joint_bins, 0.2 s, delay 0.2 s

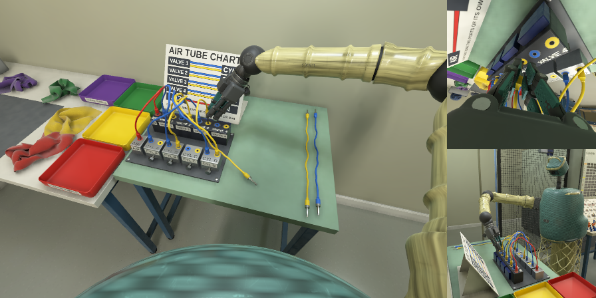R joints 102 34 73 98 126 53 129, 741 49 949, -11 56 -82, -98 -20 0, 12. Torso joints 601. Camera 128 1 1446, 65 1 -76, 2 -100 0

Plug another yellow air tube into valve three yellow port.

127 128 127 128 128 127 128 1 128
